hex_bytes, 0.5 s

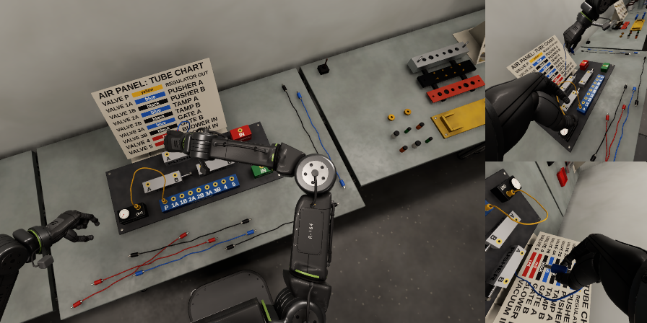R -206 904 398, -2 84 54, -100 0 -5, 4, tips 12 27 104, 14 49 105, 6 38 53, -8 36 47, -18 35 43. L -406 841 116, 41 91 -11, -26 0 -97, 14, tips 12 -21 105, 13 -58 105, 5 -37 62, -8 -34 55, -18 -33 50. Base. Camera 1220, -1 94 35, 100 1 0

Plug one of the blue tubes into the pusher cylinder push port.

4A094F67183F656856FFF8008008008008008008008008007FC80A7EE8008008007FC8047FF800800800D39800800800800800800800800800800800800800800800800800800
